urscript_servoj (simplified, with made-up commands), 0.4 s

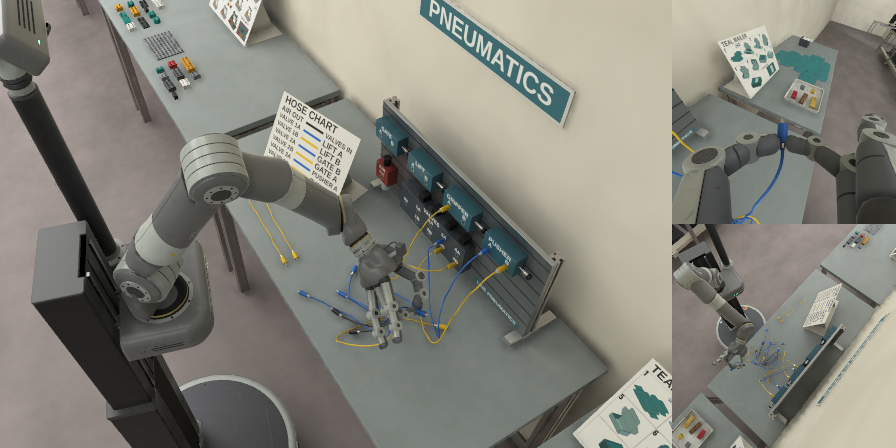R joints 29 28 36 125 98 -73 60, 616 -179 363, 46 -72 -52, -79 -60 14, 6, tips 0 -17 158, 30 107 171, 0 12 161, -30 104 172. Torso joints 953. Base. Camera 299 -835 1515, 14 63 -76, 97 -24 -2
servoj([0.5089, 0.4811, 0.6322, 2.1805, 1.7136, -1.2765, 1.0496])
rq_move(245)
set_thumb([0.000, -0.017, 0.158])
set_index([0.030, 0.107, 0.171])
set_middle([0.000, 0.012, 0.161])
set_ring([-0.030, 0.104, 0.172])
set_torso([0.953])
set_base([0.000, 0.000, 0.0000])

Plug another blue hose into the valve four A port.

servoj([0.5768, 0.2164, 0.6834, 2.1885, 1.7933, -1.1544, 0.8129])
rq_move(255)
set_thumb([0.000, 0.000, 0.147])
set_index([0.030, 0.112, 0.167])
set_middle([0.000, -0.014, 0.143])
set_ring([-0.030, 0.102, 0.173])
set_base([0.000, 0.000, -0.0002])
